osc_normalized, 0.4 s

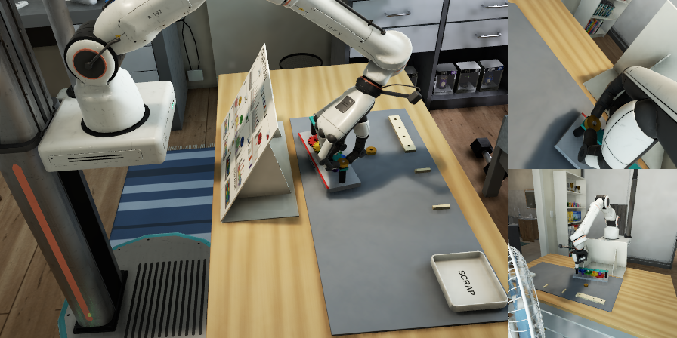R 617 -98 71, 0 0 -100, -91 -42 0, 8, tips 24 45 154, 25 87 155, 9 62 90, -14 59 81, -31 59 73. Base. Camera 427 -1044 842, -2 78 -63, 100 -3 -7

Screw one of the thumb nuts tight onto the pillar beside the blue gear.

[0.000, -0.004, -0.001, 0.003, -0.006, -0.289, 1.00, 0.000, 0.000, 0.000, 0.000, 0.000, 0.000, 0.000, 0.000, 0.000, 0.003, 0.009, -0.005, 0.000, 0.000, 0.000, 0.000, 0.000, 0.000]
